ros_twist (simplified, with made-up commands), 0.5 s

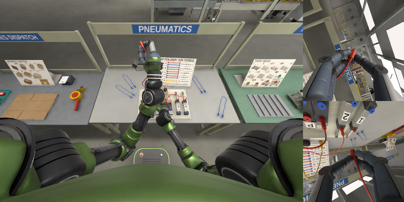R 506 -19 209, 68 52 -51, -53 83 15, 3, tips 0 -9 144, 12 12 147, -12 9 146. L 540 31 667, 94 32 11, 4 -43 90, 0, tips 0 8 143, 12 -14 147, -12 -3 144. Base. Head 0 60. Camera 98 -3 937, 50 0 -87, 0 -100 0

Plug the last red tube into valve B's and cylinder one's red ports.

right_twist: {linear: {x: 0.061, y: -0.044, z: 0.015}, angular: {x: 0.14, y: 0.99, z: 0.12}}
right_gripper: {position: 0.000}
right_thumb: {thumb_x: 0.000, thumb_y: 0.000, thumb_z: 0.000}
right_index: {index_x: 0.000, index_y: 0.000, index_z: 0.000}
right_middle: {middle_x: 0.000, middle_y: 0.000, middle_z: 0.000}
left_twist: {linear: {x: 0.076, y: 0.080, z: -0.207}, angular: {x: -0.97, y: 0.82, z: -0.09}}
left_gripper: {position: 0.000}
left_thumb: {thumb_x: 0.000, thumb_y: 0.000, thumb_z: 0.000}
left_index: {index_x: 0.000, index_y: 0.000, index_z: 0.000}
left_middle: {middle_x: 0.000, middle_y: 0.000, middle_z: 0.000}
cmd_vel: {linear: {x: 0.000, y: 0.000}, angular: {z: 0.000}}
head: {pan: 0.00, tilt: 0.00}
